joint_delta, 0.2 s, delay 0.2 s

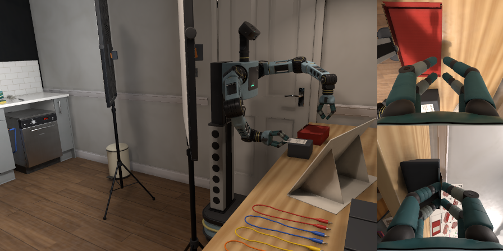R joints 38 58 -116 115 -70 -92 128, 383 -233 895, 100 -1 0, 0 0 100, 0, tips 19 -4 130, 19 8 130, -19 7 130, -19 -4 130. L joints 99 13 -113 68 -74 74 46, 550 57 980, 0 0 -100, 99 -10 0, 9, tips 19 13 131, 19 -13 131, -19 -13 131, -19 13 131. Torso joints 754. Base. Camera 710 -1806 1392, -50 83 -25, 86 51 -4

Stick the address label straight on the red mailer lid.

R503511500522497500488501t500511495i500484492m500483491r500516491 L500500500501500500500499t500500500i500500500m500500500r500500500 B500500500
